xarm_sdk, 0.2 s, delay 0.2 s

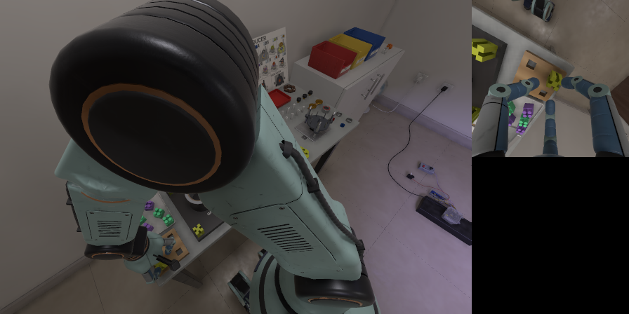R 251 273 86, 0 -1 -100, 1 100 -1, 42, tips 0 -29 146, 25 14 146, -25 15 146. Base. Camera 30 163 710, 46 -38 -80, -63 -78 0
arm.set_servo_cartesian([251.1, 272.7, 85.6, -179.7, 0.1, 179.7])
arm.set_gripper_position(252)
arm.move_thumb(0.0, -28.9, 146.3)
arm.move_index(25.4, 14.0, 146.1)
arm.move_middle(-25.4, 14.6, 146.1)
base.move(0.0, 0.0, 0.0)

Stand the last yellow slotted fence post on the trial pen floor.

arm.set_servo_cartesian([250.1, 273.2, 57.5, -180.0, -0.3, 180.5])
arm.set_gripper_position(250)
arm.move_index(25.5, 14.0, 146.1)
arm.move_middle(-25.5, 14.7, 146.1)
base.move(-0.1, 0.1, 0.0)
